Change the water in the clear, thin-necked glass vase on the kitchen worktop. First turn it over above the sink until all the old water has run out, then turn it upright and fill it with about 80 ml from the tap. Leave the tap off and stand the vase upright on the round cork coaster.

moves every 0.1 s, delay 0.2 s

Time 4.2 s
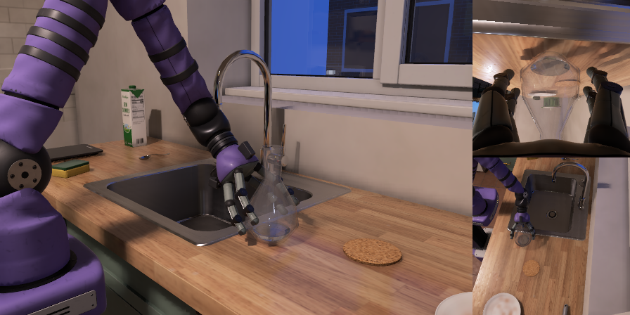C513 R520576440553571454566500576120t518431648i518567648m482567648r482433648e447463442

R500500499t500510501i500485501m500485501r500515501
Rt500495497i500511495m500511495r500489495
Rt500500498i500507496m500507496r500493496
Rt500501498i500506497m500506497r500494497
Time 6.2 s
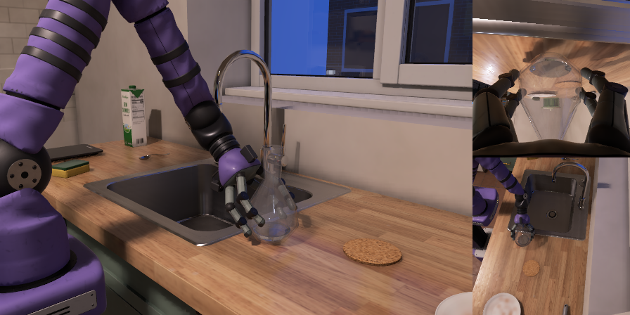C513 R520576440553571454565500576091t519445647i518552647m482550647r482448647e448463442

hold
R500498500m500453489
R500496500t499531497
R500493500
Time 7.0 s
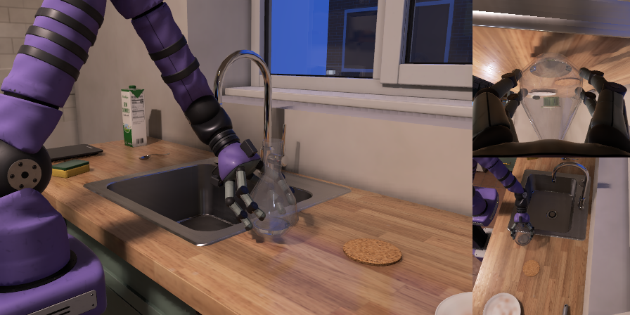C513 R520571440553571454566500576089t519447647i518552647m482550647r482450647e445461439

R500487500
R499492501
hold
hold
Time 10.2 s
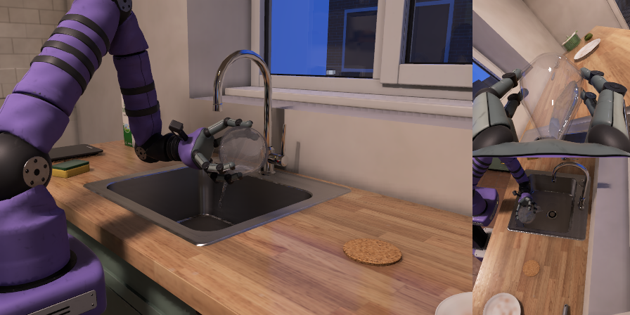C513 R507546462584488447463558428088t519448646i518552647m482550647r482450646e441476469

R502489523471506506500e485515522
R501491523472506505500e478517524
R502492522475506504500e479517521
R502494515482504503500e485512515
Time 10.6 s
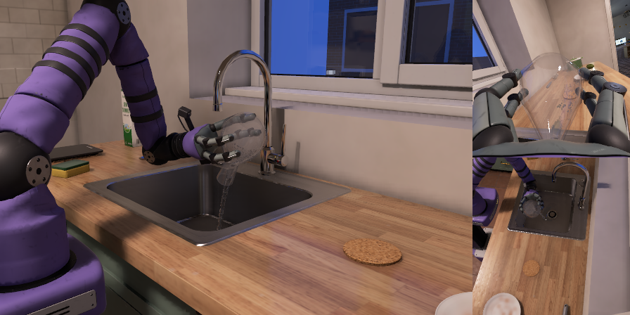C513 R508541473581472448452518414088t519447646i518552647m482550647r482450646e436483478

R501497509490502502500e491507509
R501499504495501501500e496503504
hold
hold
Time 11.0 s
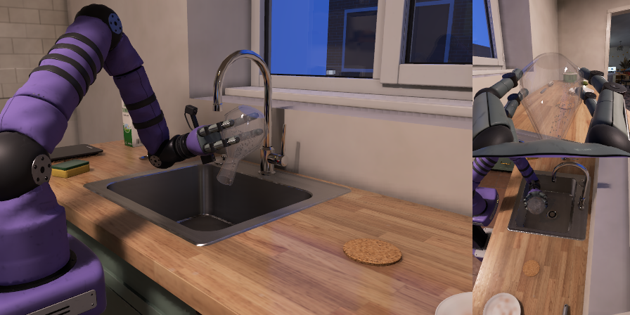C513 R509540478580466450447500415088t519447646i518552647m482550647r482450646e431487483

hold
hold
R499499500
hold
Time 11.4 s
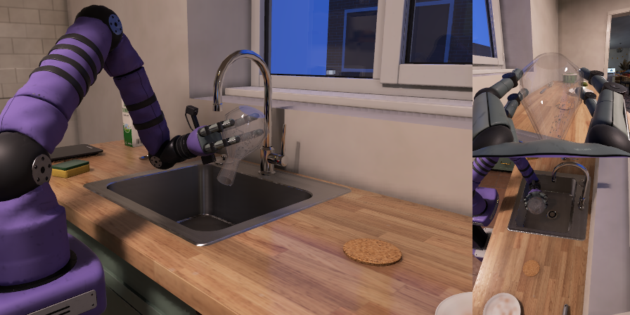C513 R509539478580465450447500415088t519447646i518552647m482550647r482450646e431487483

hold
hold
R500500497504499500500
R499501492509498499500
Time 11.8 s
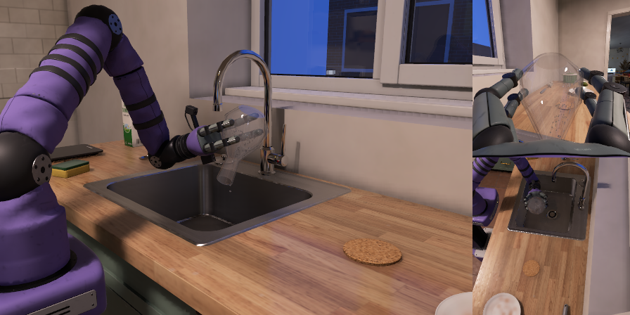C513 R509539478580465450447500415088t519447646i518552647m482550647r482450646e431487483

R498503484515496497500
R498505478522494496500
R497508475527494495500
R495510473529494494500
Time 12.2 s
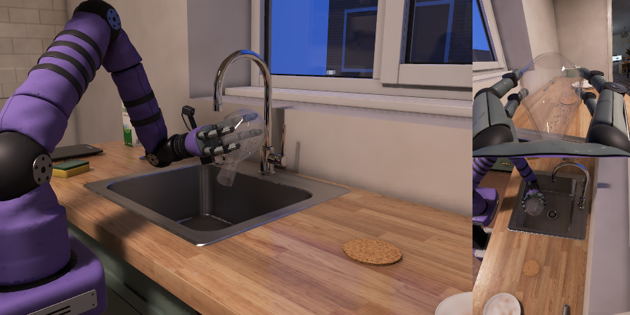C513 R508542472582474449453522414088t519448646i518552647m482550647r482450646e431483479

R496512476530495494500
R497513479530496494500
R497512481530497494500
R497510483530498494500
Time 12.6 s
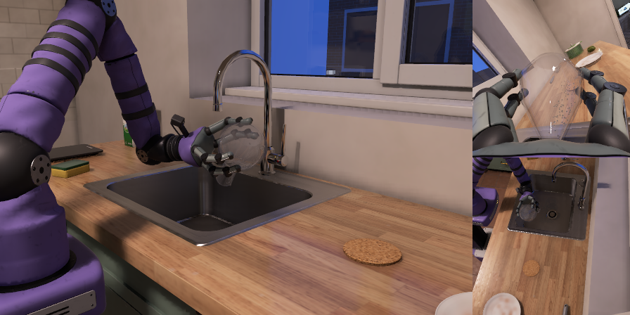C513 R506547461584489447464562430088t519448646i518552647m482550647r482450646e431477473

R498509485531500494500
R498508486531501494500
R496509489530502494500
R495510494530503495500
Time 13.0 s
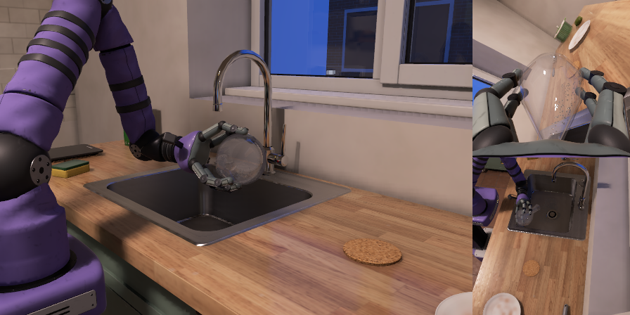C513 R505553454585505447473590466088t519448646i518552647m482550647r482451646e431471466

R494511501530504496500
R494511507531504497500
R493512519531504499500
R492513529530503501500
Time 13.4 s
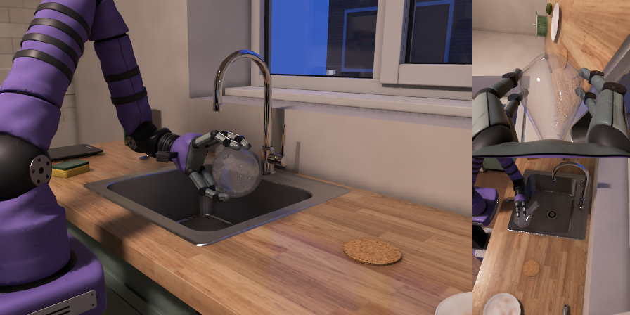C513 R503558454583524449480597512088t519448646i518552647m482550647r482451646e430467461

R492513536530502502500
R492513538531502503500
R491514537531502503500
R491514536531501503500
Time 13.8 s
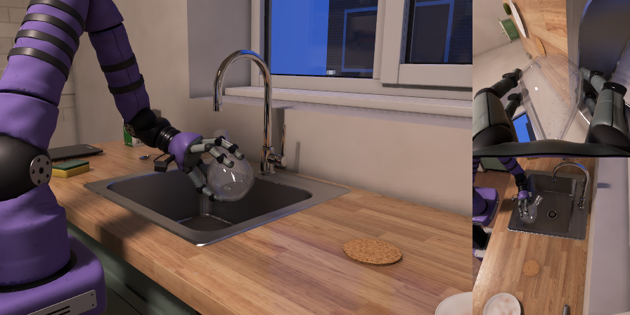C513 R499565469580546462480580556088t519448646i518551647m482550647r482451646e428464457

R490515537530501504500
R488517537530501504500
R486521538526501505500
R484525538523501506500
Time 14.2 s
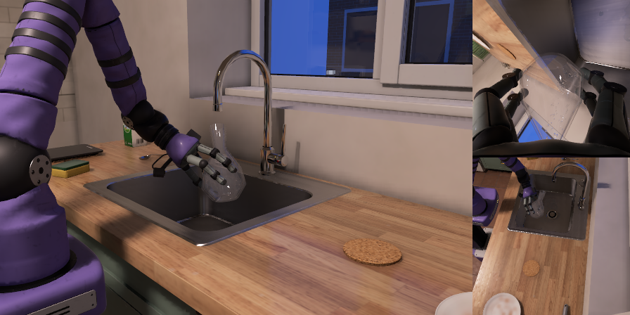C513 R495573487577562487479545587088t519448646i518551647m482550647r482451646e427464456

R483528538522501506500
R483531537520501506500
R489534536516501505500
R497536533512500504500
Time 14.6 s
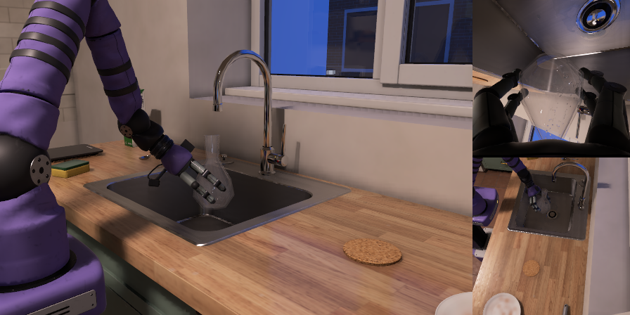C513 R488586505572569507479512597088t520448646i518551647m482550647r482450646e428469464

R504537529507499502500
R508534524
R507524517
R505514510
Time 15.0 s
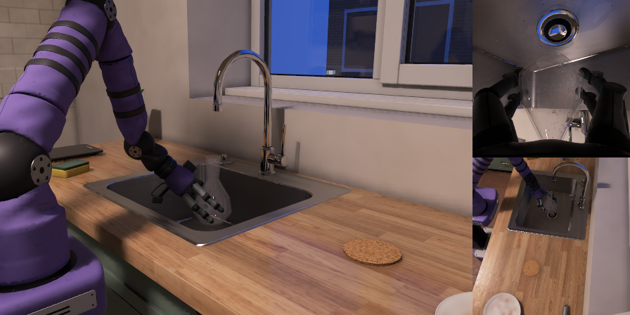C513 R489603519569571515479500598087t520448646i518551647m482550647r482450646e432482478

R502506503
hold
hold
R500498500
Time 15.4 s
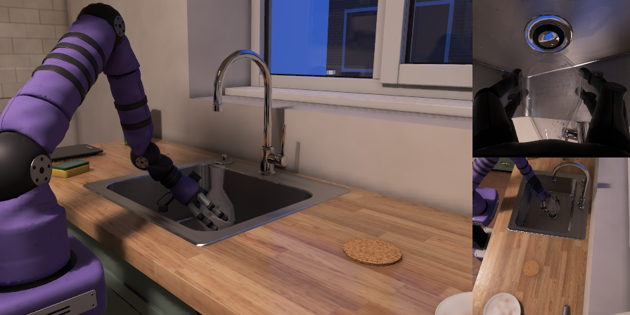C513 R490607521569571515479500598087t520448646i518551647m482550647r482450646e433486481

hold
R500500500
R501503500
R502508501500500499500
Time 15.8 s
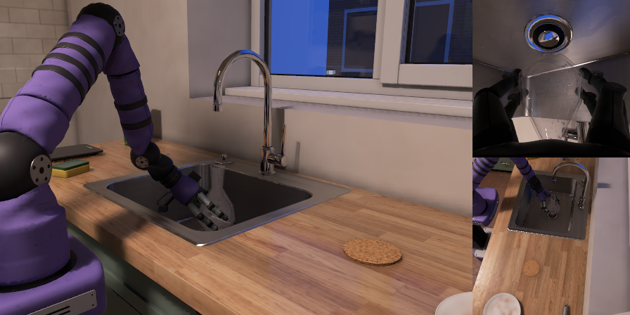C513 R490607521569571515479500598087t520448646i518551647m482550647r482450646e433486481

R503516503501500497500
R504522504501500497500
R503519503501500498500
R502513502500500498500
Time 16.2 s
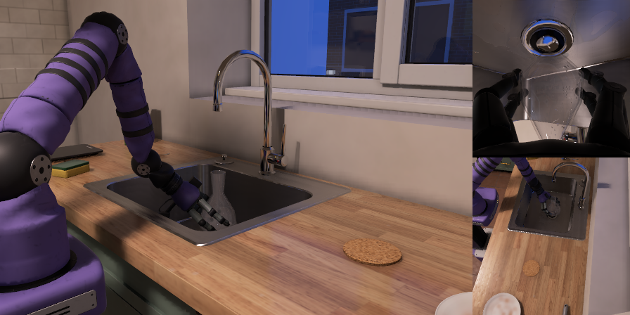C513 R492614523571568515479500598087t520448646i518551647m482550647r482450646e434493486

R500508501500500499500
R499506499
R500506500e497506504
R499506502e496506504
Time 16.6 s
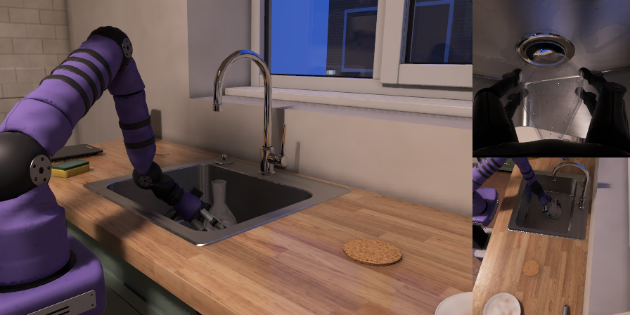C513 R492619523572567515479500598087t520448646i518551647m482550647r482450646e435498489

R498505501500500500500
Rt499527498i500461494m500460493r500539493
R499505501t500509500i500486500m500486500r500514500
Rt500499500i500501500m500501500r500499500
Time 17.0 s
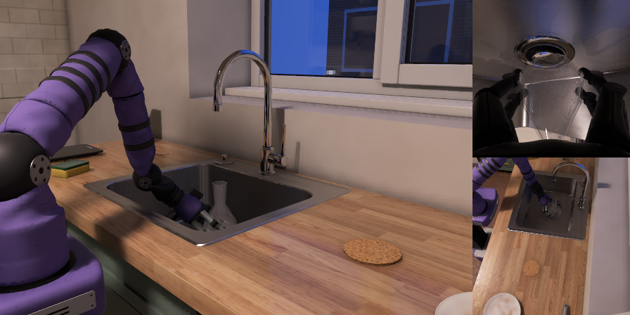C513 R493619523573567515479501598087t519448646i518551647m482550647r482450646e434499490

R499505500t500499500i500501500m500501500r500499500
Rt500499500i500502500m500502500r500499500
R500502498t500498500i500502500m500501500r500499500
Rt500495500i500506500m500504500r500496500
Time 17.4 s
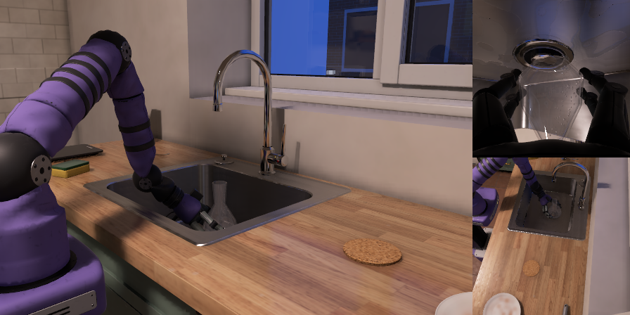C513 R492620524573567515479500598091t519446646i518552647m482553646r482447646e434499490

Rt500491500i500511500m500511500r500489500
R500499500t499488500i500515500m500516500r500486500
Rt499490500i500513500r500487500
Rt499494500i500506500m500506500r500493500
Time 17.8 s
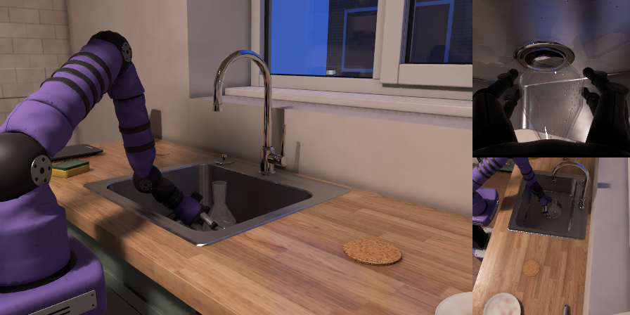C513 R492620523573567516479500598112t519436646i518564647m482564647r482437647e434499490

R500500500
hold
hold
hold
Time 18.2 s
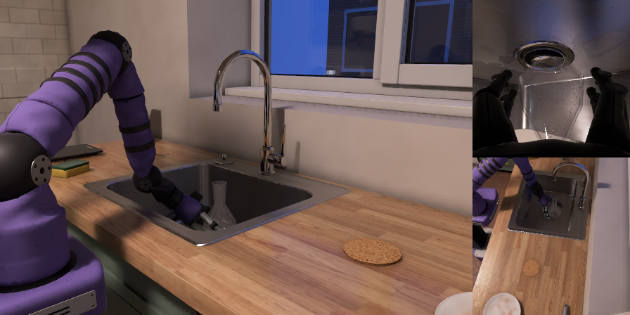C513 R492620523573567516479500598124t518430646i518570647m482570647r482430646e434499490

hold
hold
R500500500
R501500499
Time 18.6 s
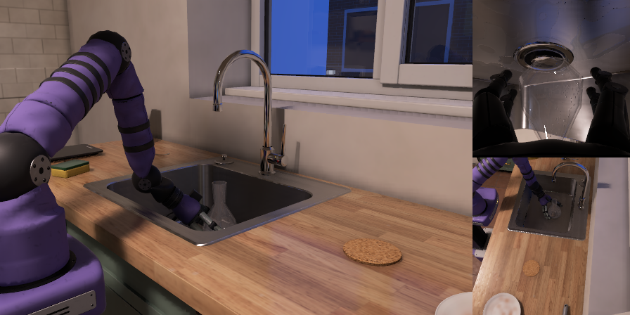C513 R492620524573567516479500598124t518430646i518570647m482570647r482430646e434499490

hold
hold
R497494499t500499501i500501500
R493487497i500502500m500501500r500499500
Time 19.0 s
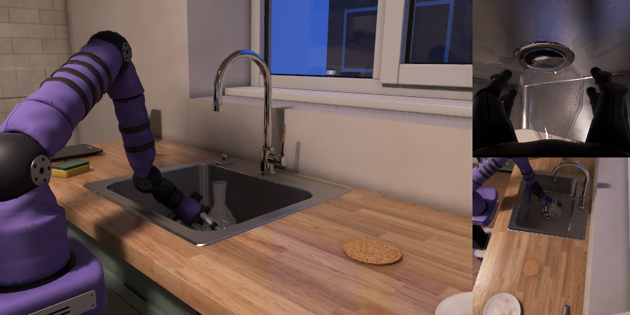C513 R492620523573567515479500598124t518430646i518570647m482570647r482430646e434499490

R486478496t500499500
R480469496t500498500i500502500m500503500r500497500
R477462494
R479458491500499500500t500503500i500497500m500497500r500503500
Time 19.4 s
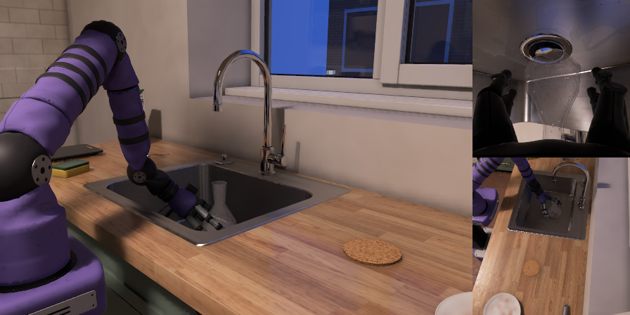C513 R487611522573567516479500598126t518428647i518572647m482572647r482428646e430491486

R489456488500497500500t500505501i500494502m500493502r500508502
R501456485500495499500t500513503i500481505m500481505r500520505
R516458483500493499500t500503500i500497500m500498500r500503500
R526461482500492499500t500503499i500496498m500498498r500503498
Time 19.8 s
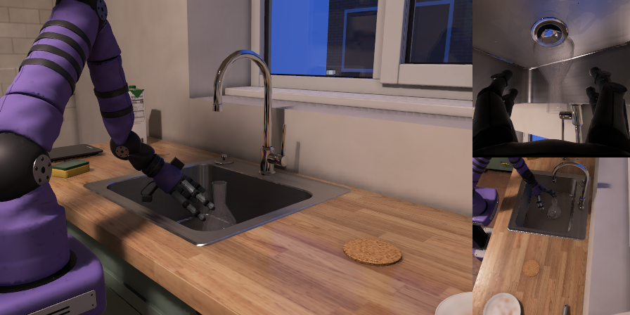C513 R482592517572567520474499597116t518434648i518566649m482565649r482436648e426474471

R529462480500491499500t500505498i500498497m500497497r500503497
R528463480500491499500t500508499i500494498m500493498r500507498
R528462481501490499500t500509499i500491499m500490499r500510499
R529462486501490498500t500509500i500490500m500489500r500512500
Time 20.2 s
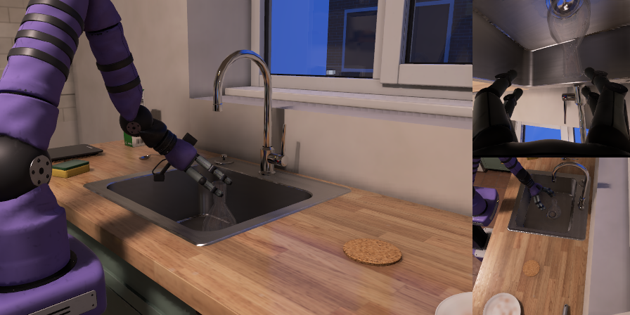C513 R493575509570566529461500592101t518442647i518558647m482558647r482443647e429462452

R533466500501489497500t500507500i500489500m500488500r500513500
R536472516502488497500t500506500i500488500m500488500r500513500
R535478525503488497500t500506500i500489500m500488500r500512500
R532482531503488497500t500507500i500488500m500488500r500512500
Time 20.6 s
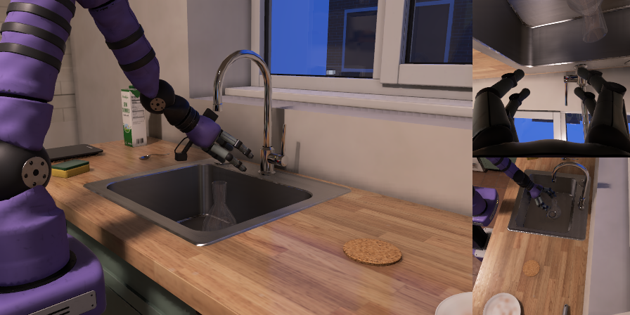C513 R508560509566562542446500584079t518451647i518546647m482545647r482457646e432458440

R531483535503488497500t500508500i500488500m500488500r500511500e532508501
R532483535503488496500t500508500i500488500m500488500r500506500e539511496
R530483533504489496500t500511500i500489500m500494500r500505500e541513493
R525486530504490497500t500512500i500494500m500495500r500505500e538513492
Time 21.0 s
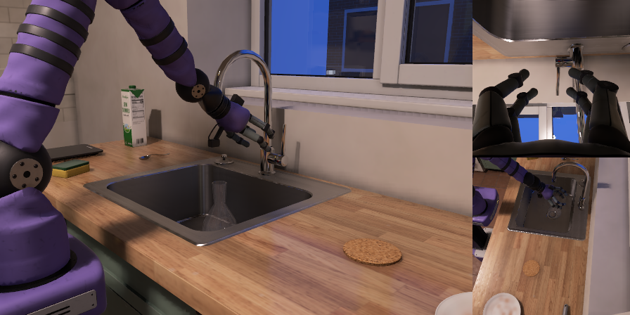C513 R523552523560557556432500573055t518460647i518532647m482531647r482470647e445461439

R517490523503492498500t500512500i500495500m500495500r500505500e528511494
R510493514502495499500t500505500i500497500r500505500e518508496
R504497507t500505500
R501499502t500507498i500490497m500491497r500509497
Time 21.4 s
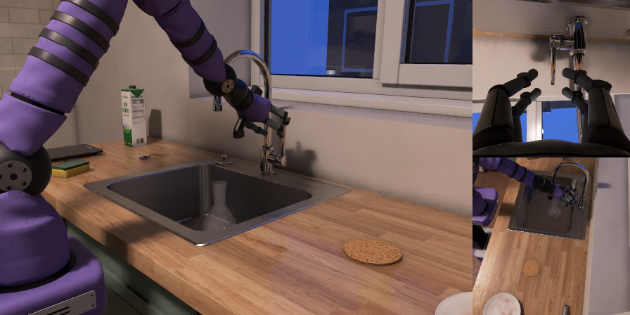C513 R531547533554554565424500564034t518474647i518524647m482524647r482475646e457466437

Rt500502500i500499500m500499500r500501500
Rt500500501
R500500498t500499501i500504501
hold
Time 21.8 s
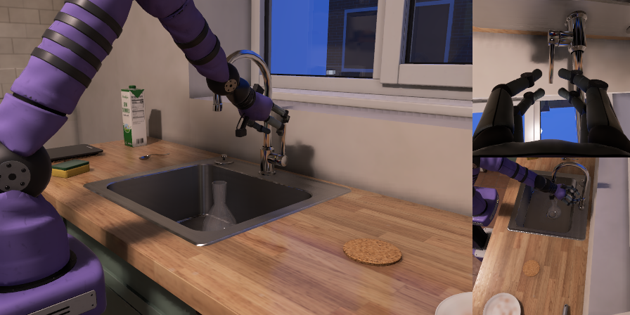C513 R531547534554553565423500564028t518477647i518521646m482521646r482479646e457466437

R502501501
R504503505
R506506509t500501500i500499500m500499500r500501500
R507509511e513510507
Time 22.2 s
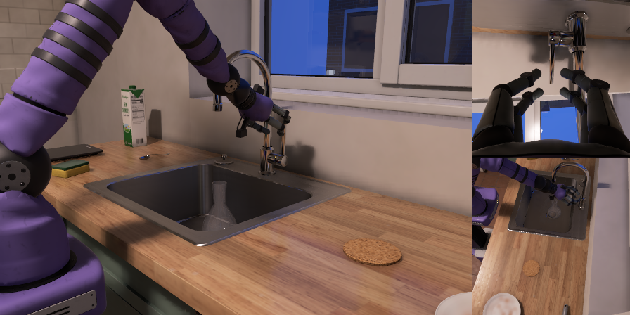C513 R532548535554553565423500564029t518477647i518523647m482522647r482478646e458467438

R509511512t500502499i500497499m500497499r500502499e517512506
R511511512t500506498i500492498m500492498r500508498e516514508
R509510513t500502500i500498500m500498500r500502500
R507507510t500505499i500494498m500493498r500507498
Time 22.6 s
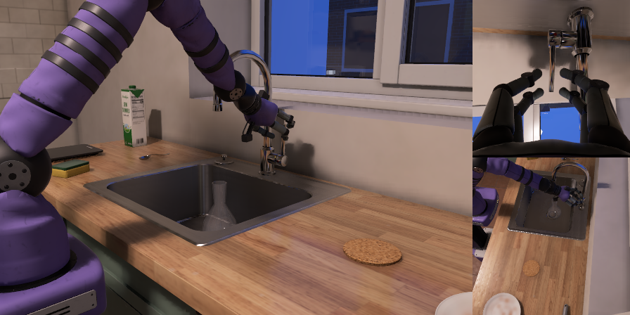C513 R536552540554553565423500564023t518480646i518519646m482519646r482480646e465472441

R505504505t500498501i500503501m500503501r500497501
hold
hold
R500499500r500498501
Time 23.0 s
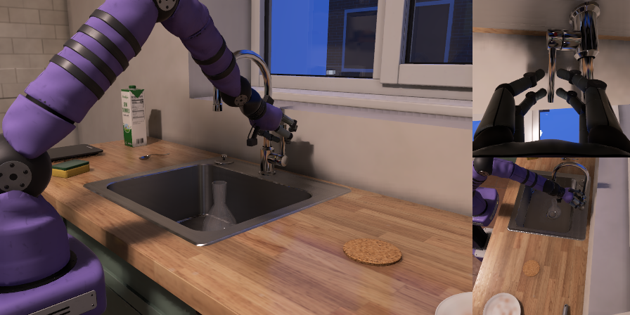C513 R538555543554553565423500564021t518481646i518519646m482518646r482482646e467475444

Rt500505500i500496500m500496500r500504500
Rt500505500r500504500
Rt500505500i500496500m500496500r500505500
Rt500505500i500496500m500496500r500504500
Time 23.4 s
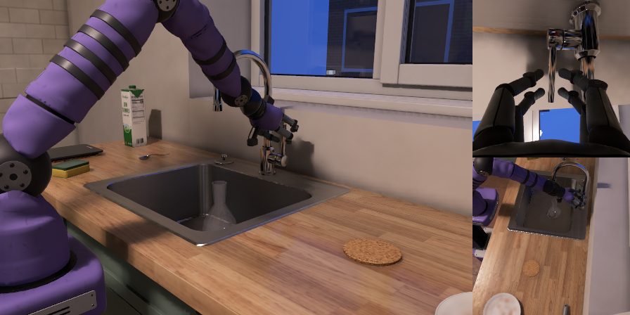C513 R539555543554553565423500564017t518484647i518517646m482517646r482483646e467475444

Rt500505500i500496500m500496500r500504500
Rt500505500i500496500m500496500r500504500
Rt500505500i500496500m500496500r500504500
Rt500505500i500496500m500496500r500504500
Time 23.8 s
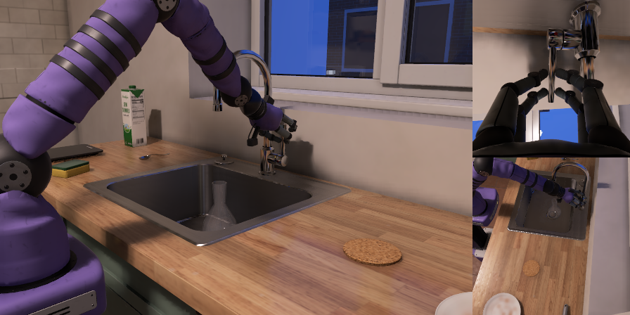C513 R539555543554553565423500564007t518490647i518513646m482512646r482487646e467475444

Rt500499500i500501500m500495500r500504500
Rt500499499m500495500r500504500
R498500499m500495500r500505500
R495499495t500505498i500494498m500495498r500505498e503498492
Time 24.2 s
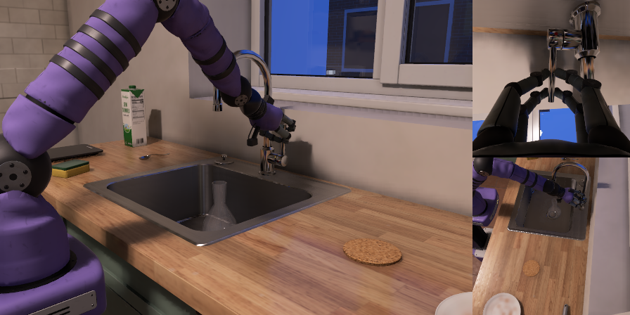C513 R538555542554553565423500564007t518490647i518513647m482507647r482492646e467475444

R492499491t500513494i500482492m500485491r500516491
R489500489t500520490i500471485m500474483r500527483
R489500490t500523486i500467478m500466475r500534476e502496486
R492500492i500467477m500467475r500533475e504499488
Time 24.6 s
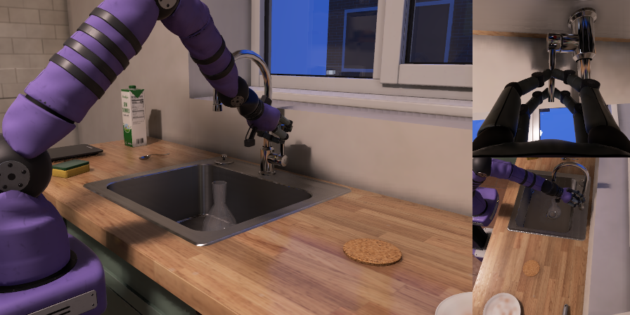C513 R535555540554553565423500564000t518496644i518507644m482503645r482496645e467473440

R494501494t500522486m500467476r500533476
Rr500533476
Rt500522486
hold
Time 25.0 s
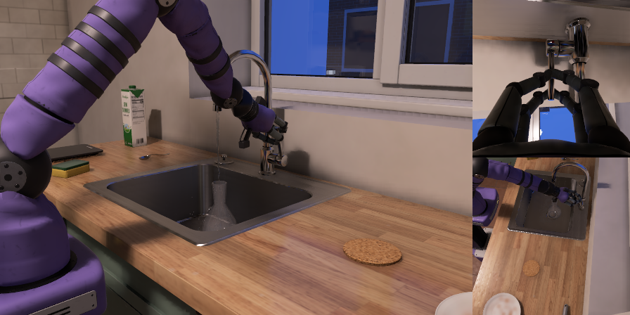C513 R533555538554553565423500564000t518497644i518507644m482503644r482497644e468473437

hold
hold
hold
hold
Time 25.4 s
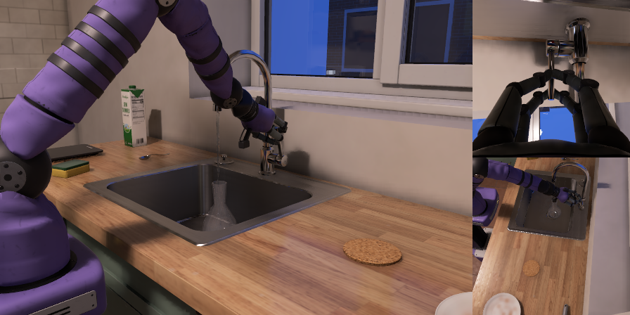C513 R533555538554553565423500564000t518497644i518507644m482503644r482497644e468473437

hold
hold
hold
hold
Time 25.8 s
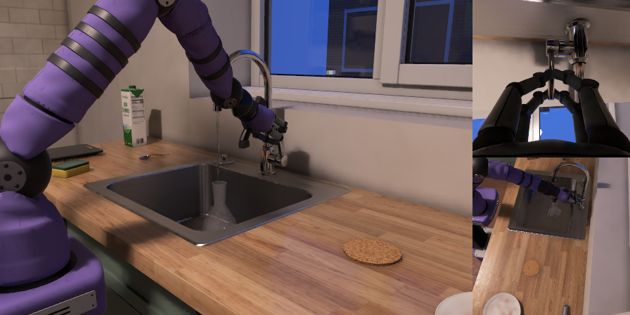C513 R533555538554553565423500564000t518497644i518507644m482503644r482497644e468473437

hold
hold
hold
hold
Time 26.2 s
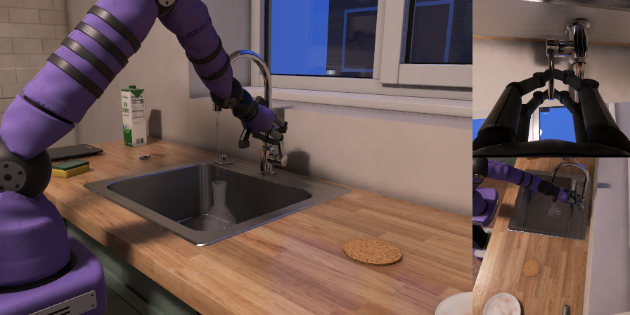C513 R533555538554553565423500564000t518497644i518507644m482503644r482497644e468473437

hold
hold
hold
hold
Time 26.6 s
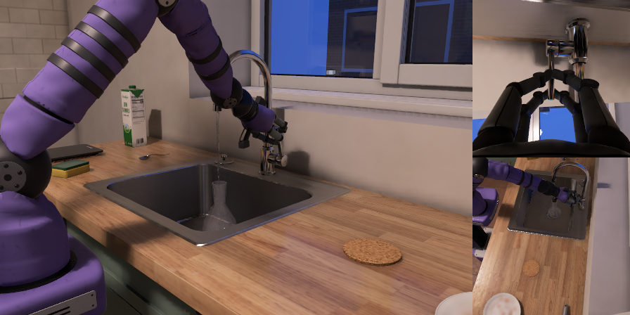C513 R533555538554553565423500564000t518497644i518507644m482503644r482497644e468473437

R501497500
R503493502
R505488505
R509483508t500520487i500469480m500469478r500531478
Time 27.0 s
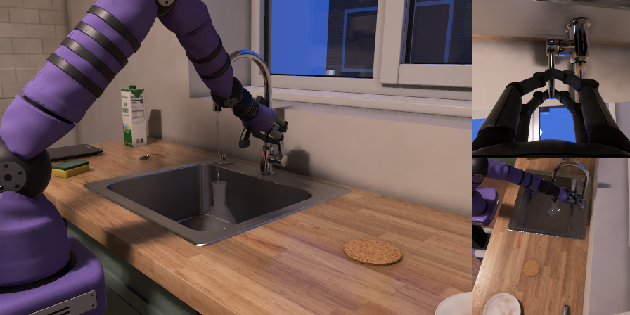C513 R533554538554553565423500564000t518497644i518507644m482503644r482497644e467472437

R512481510t500517491i500474485m500474484r500526484
R512485511t500513493i500479489m500479488r500520488
R511489510t499509496i500485493m500485492r500515492
R507496506t499505498i500491496m500491496r500509496
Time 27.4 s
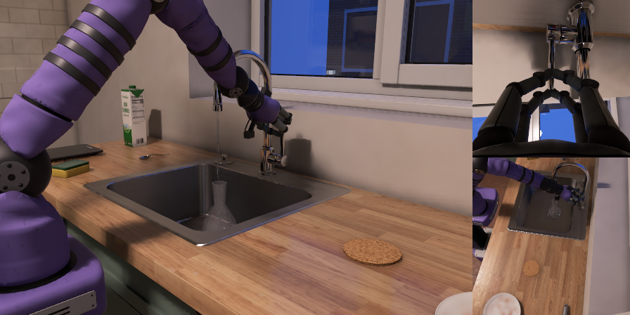C513 R538548541554554565423500564000t519497644i518507645m482503645r482496645e464472441

R506497505t499502499i500496498m500496498r500504498
Ri500493498m500494498r500506498
Rt499504499i500492497m500493497r500507497
R502499505t499505498i500491496m500491496r500509496
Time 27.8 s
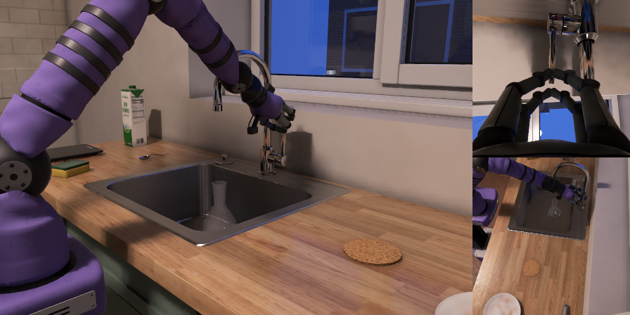C513 R538547542554554565423500564000t519496645i518509645m482504645r482495645e463472443

R504499504501500499500t499506498i500490496m500490495r500510495
Rt499507497i500488495m500489494r500511494
Ri500487494m500487493r500513493
Rt499508496i500485493m500486493r500514493
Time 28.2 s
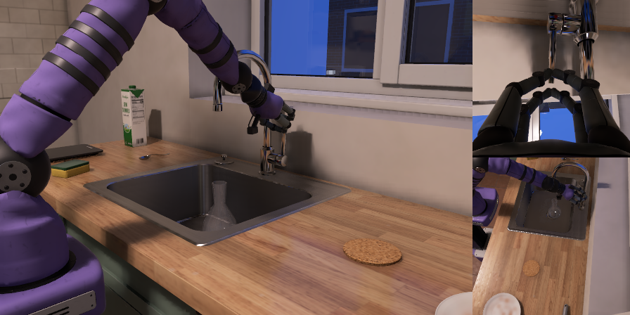C513 R539547542554554565423500564000t519496645i518509645m482504645r482496645e463472442

R501499501
R497498497t499510495i500483492m500484492r500516492
R488499487t499508496i500485493m500487493r500513493
R479500476500501499500t499502499i500492497m500494497r500506497
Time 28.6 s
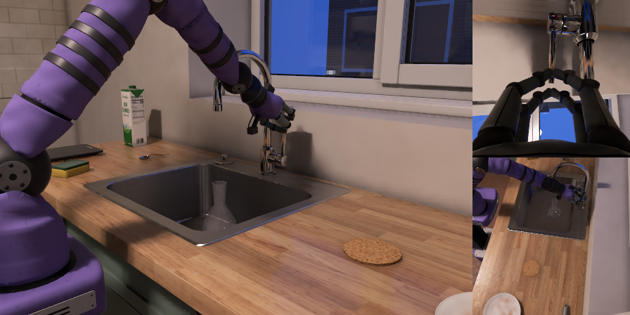C513 R538547542554553565423500564000t519497645i518508645m482503645r482496645e464471441

R474503467500504500500t500491502i500505501m500507501r500493501
R469508463499506501500t500486502i500510502m500513502r500488502e479482481
R468511462499509502500t500491502i500507502m500509502r500492502
R469512463498512502500t500494501i500506501m500507501r500494501
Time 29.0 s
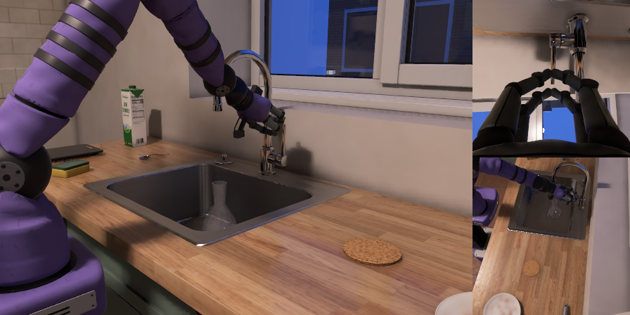C513 R527549528558554562427500568004t518490646i518510645m482509646r482491646e459465431

R472514463498513502500t500497500i500505500m500505500r500495500
R473516463498514502500t500495500i500506500m500506500r500494500
R470517468498514503500
R465518475497515504500t500495500i500504500m500505500r500496500
